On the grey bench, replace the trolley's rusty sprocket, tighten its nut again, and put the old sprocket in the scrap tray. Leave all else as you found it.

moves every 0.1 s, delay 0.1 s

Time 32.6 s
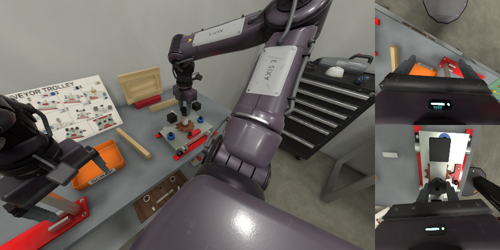C543 R500596382500600500580501440040e555505333 L441582283500600500455500411110e427502208

R501498498499448500500e496500502
R501498498500448500500e498503504
R501499498500448500500
R501499498500448500500e496500503
R501499498500448499500e496500503
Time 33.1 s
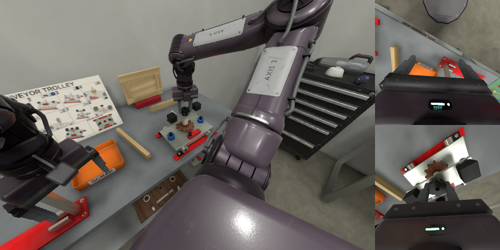C543 R499596382499600500593501536039e555504332 L441582283500600500455500411110e427502208

R501499498500448499500e497502503
R501499498500448500500e497501503
R501499498500448500500e497501503
R501498498500448499500e496499502
R501498498500448500500e497501502
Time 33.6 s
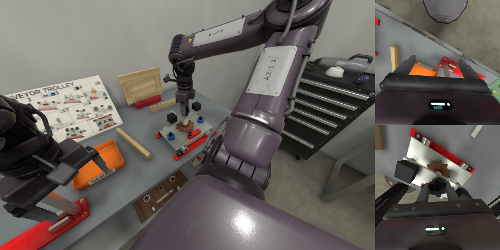C543 R499596382500600499520501598039e555505333 L441582283500600500455500411110e427502208

R501498498500450500500
R501498498500459500500e497500502
R501498498501471500500e500504505
R501498498500485500500
R501498498500495500500
